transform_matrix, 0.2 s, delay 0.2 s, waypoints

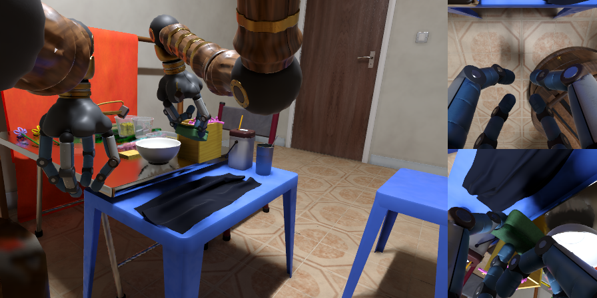R 769 -242 637, 24 -24 -94, 71 70 0, 71, tips 0 -44 180, -26 0 113, 0 47 181, -30 0 179. L 496 -9 567, 0 0 -100, 0 -100 0, 39, tips 0 29 179, 29 0 179, 0 -29 179, -29 0 179. Camera -122 -215 805, 96 -14 -25, -14 -99 5
right matrix: -0.662 0.709 0.242 0.769 0.666 0.705 -0.244 -0.242 -0.344 0.000 -0.939 0.637; gripper: 0.071; thumb: 0.000 -0.044 0.180; index: -0.026 0.000 0.113; middle: 0.000 0.047 0.181; ring: -0.030 0.000 0.179
left matrix: 1.000 -0.001 -0.002 0.496 -0.001 -1.000 0.003 -0.009 -0.002 -0.003 -1.000 0.567; gripper: 0.039; thumb: 0.000 0.029 0.179; index: 0.029 0.000 0.179; middle: 0.000 -0.029 0.179; ring: -0.029 0.000 0.179

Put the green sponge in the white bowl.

right matrix: -0.662 0.708 0.244 0.802 0.667 0.706 -0.238 -0.206 -0.341 0.005 -0.940 0.637; gripper: 0.056; thumb: 0.000 -0.039 0.179; index: -0.026 0.000 0.114; middle: 0.000 0.039 0.179; ring: -0.031 0.000 0.179
left matrix: 1.000 -0.001 0.000 0.497 -0.001 -1.000 0.001 -0.010 0.000 -0.001 -1.000 0.566; index: 0.030 0.000 0.179; middle: 0.000 -0.030 0.179; ring: -0.030 0.000 0.179
